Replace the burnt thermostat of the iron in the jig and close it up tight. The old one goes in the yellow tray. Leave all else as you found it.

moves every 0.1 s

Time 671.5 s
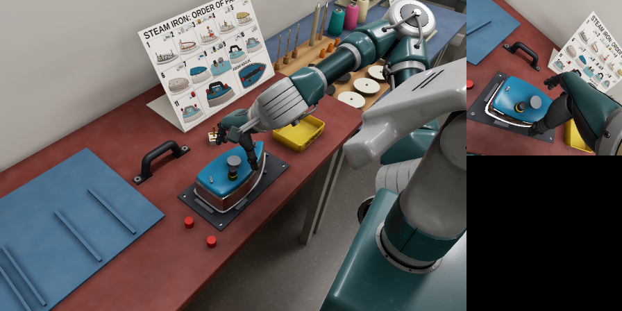C547 R502646392501600501433500574096t515489623i523603625m506602625r491540566l479539559e587586420

Rm501507500
hold
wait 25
Rt500508502i500499500m500497500
R499501499t500514502i500494500m500491500
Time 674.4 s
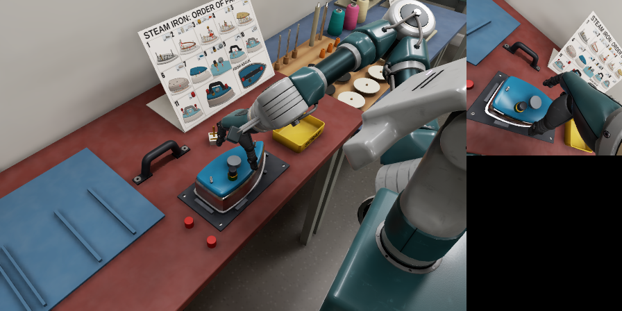C547 R502646392501600501433500574094t515492624i523599626m506604626r491540566l479539559e587586420

R498502500500500501500t500515501i500492500m500489500
R498504500t500511500i500494499m500489500
R498505500t500509500i500492499m500489500
R498505500500501500500t500511500i500491500m500488500
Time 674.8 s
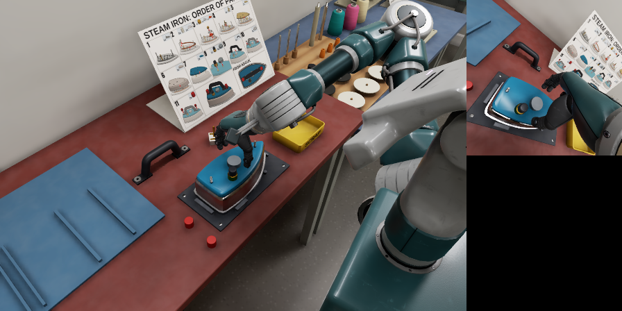C547 R501648392500600501433500574066t515508625i523589626m506589626r491540566l479539559e586587420

R499504500t500510500i500490500m500488500
R499505499t500502500i500490500m500495500
R500505499500500501500t500502500i500496500m500495500
R500505499t500500499m500498500
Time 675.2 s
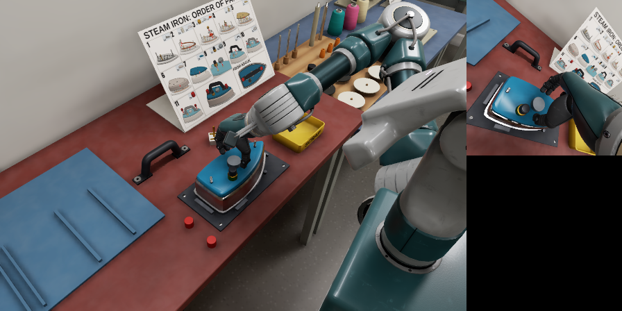C547 R501650393499600500433499575050t515514625i523579626m506580626r491540566l479539559e585588420

R500506499t501513498i500495499m500492498r500500498l500500499
R500506499t500502500i500498500m500498500r499500500l500500501e500500500
R500505498t500510499i500493499m500494499r500500499l500500499
R500504498t499495501i500501500m500502501r500500501l500500501
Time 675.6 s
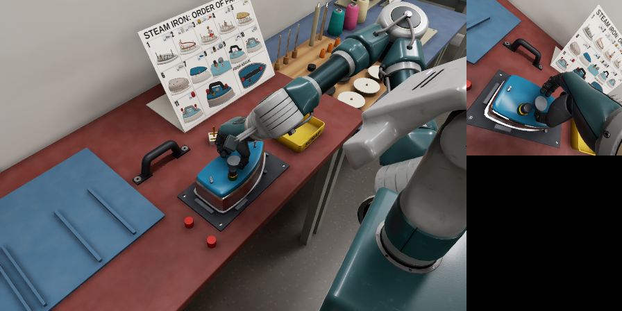C547 R501653393499600500433499575036t515523624i523574625m506574625r490540566l479539559e585588421

R500504499
R500503500
R500501499
hold
hold
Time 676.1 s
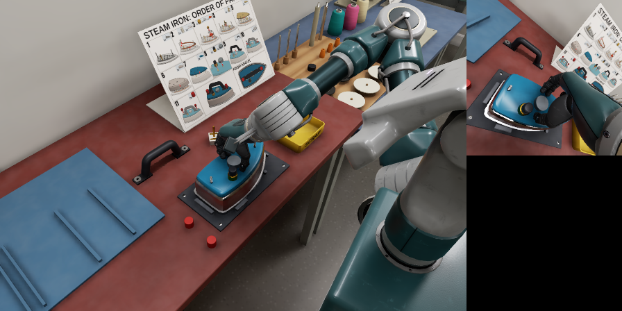C547 R500654393499600500433499575045t515517625i523577625m506577626r490540566l479539560e584589421

Rt500503500i500499500m500498500
R501501498t500507500i500495500m500494500
hold
Rt500506500i500495500m500494500
Rt500506499i500495500m500494499
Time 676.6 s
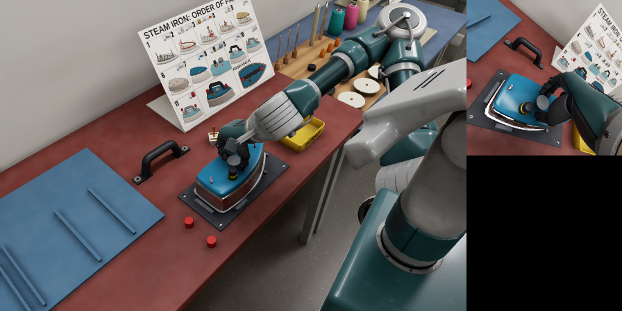C547 R501654392499600500433500575035t515521625i523572625m506571626r490540566l479539560e584589421

Rt500506499i500495500m500494499
Rt500506500i500495500m500499500
Rt501500500i500498500m500501500
Rt501508498i500497499m500496498r500500499l500500499
Rt502516496i499493498m500490497r500500497l500500497
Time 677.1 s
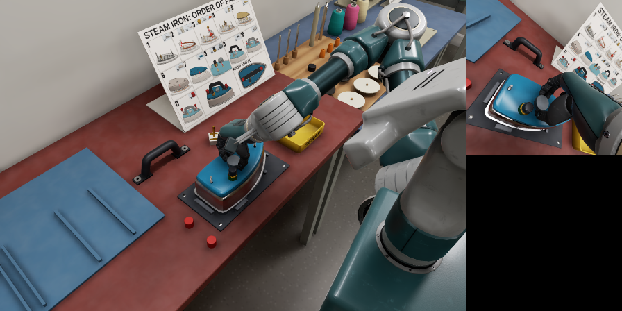C547 R501654393500600500433500575028t515525624i524568625m506568625r490540566l479539559e584589421

Rt502523493i499489497m500488496
Rr500500497l501500497
R500500499t502522493i498489497m499488496r500500497l501501497
Ri498489497r500500497
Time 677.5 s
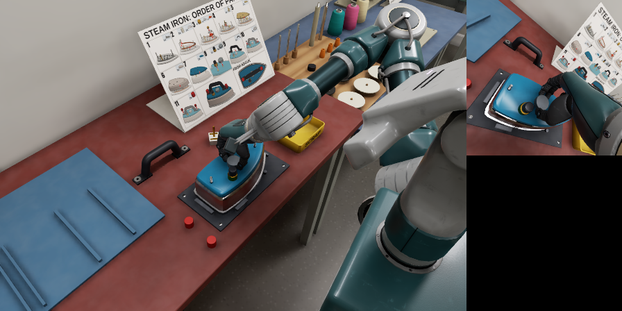C547 R501654393500600500433500575025t515527624i524567625m506567625r490540562l479540555e584589421

Rr500500497l500500498
R500499499r500500497l500500498
R500498499
R500497499r500501498l500501498
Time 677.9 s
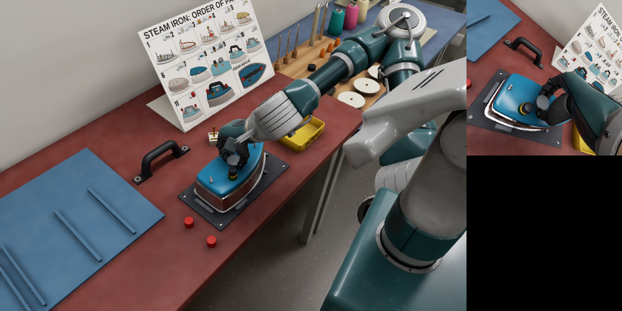C547 R501654393500600500433500575025t515527624i524567625m506567625r490540558l479540553e584589421

hold
R500496499
Rr499501499l500501499
R501497499
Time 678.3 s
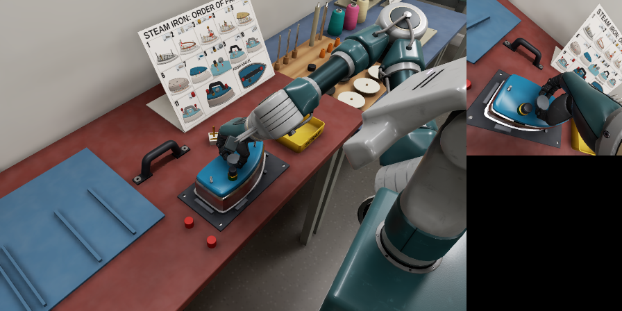C547 R501653393499600500433499575025t515527624i524566625m506567625r490541557l479541551e585588421

R501498499
R500497498t501521494r500501499
R500497498
R500497499
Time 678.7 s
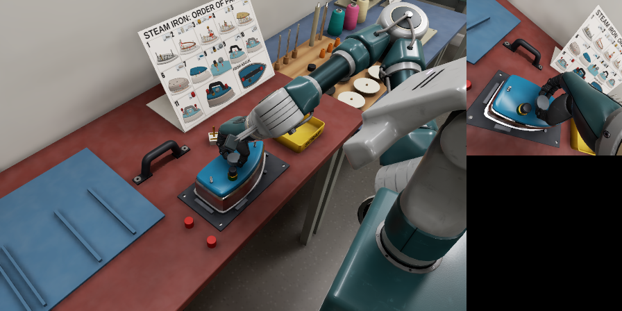C547 R501652393499600500433499575025t515527624i523566625m506567625r490542556l479542551e585588421

R500497499
hold
R500498498
R501498498
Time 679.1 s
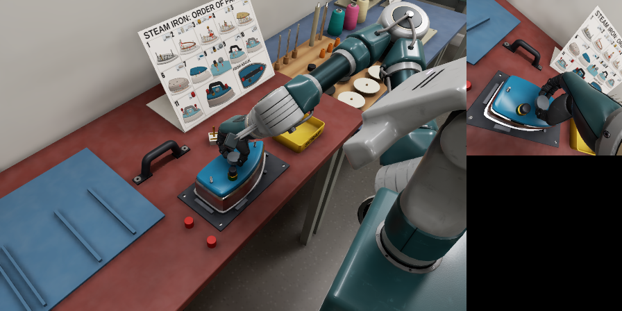C547 R501651393499600500433499575025t515527624i523566625m506567625r490542556l479542551e585588420

R501497498
hold
R500498499
R500498499
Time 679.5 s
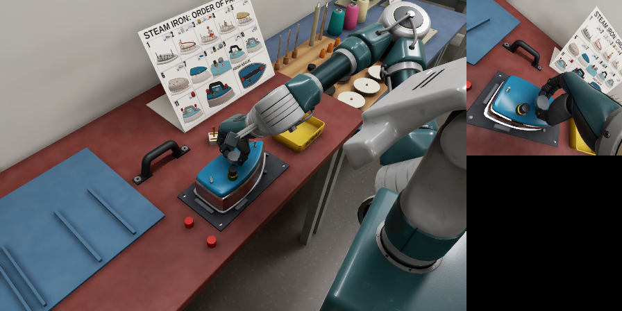C547 R501650393499600500433499575025t515527624i523566625m506567625r490542556l479542551e586588420

R500498499
hold
R500499499
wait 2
R500495498
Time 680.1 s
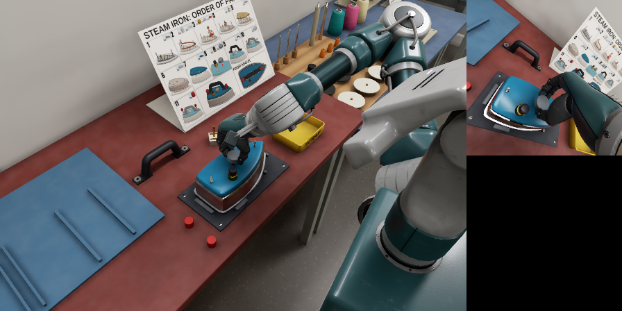C547 R501650393499600500433499575025t515527624i523566625m506567625r490542556l479542551e586588420

R499489498
R495485497
R488484496500500499500
R478490495
